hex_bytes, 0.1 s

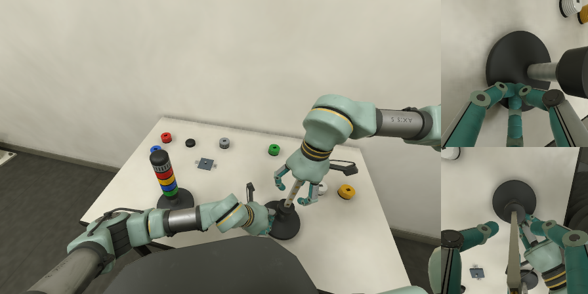R 206 448 281, 0 100 0, -71 0 -70, 48, tips 0 -32 147, 28 16 147, -28 16 147. L 159 616 264, 61 76 24, 71 -65 28, 0, tips 0 6 146, 5 -2 146, -5 -2 146. Base. Head -10 45. Camera 1390, 0 71 70, 100 0 0

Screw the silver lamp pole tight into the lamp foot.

8037F980280080257EA79800800800800800800800800800800800800800800800A5C800800800800800800800800800800800800800800
